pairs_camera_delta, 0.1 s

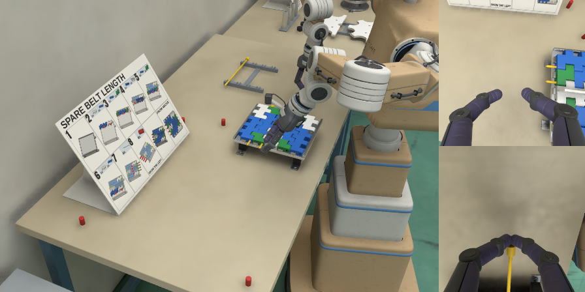R 310 -189 1724, 0 80 60, 91 25 -32, 0, tips 0 -8 146, 0 4 147. L 130 -7 1358, -48 61 63, 25 -59 76, 28, tips 0 22 146, 0 -22 146. Base. Camera 1830, 0 -79 -61

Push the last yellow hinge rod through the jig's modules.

R: position x=-3 y=+4 z=-4 thumb thumb_x=+0 thumb_y=+6 thumb_z=-2 index index_x=+0 index_y=-9 index_z=-4 | L: position x=+0 y=+0 z=+0 grip=+1 thumb thumb_x=+0 thumb_y=+0 thumb_z=+0 index index_x=+0 index_y=+0 index_z=+0 | base forward=+0 left=+0 turn_left=+0.0
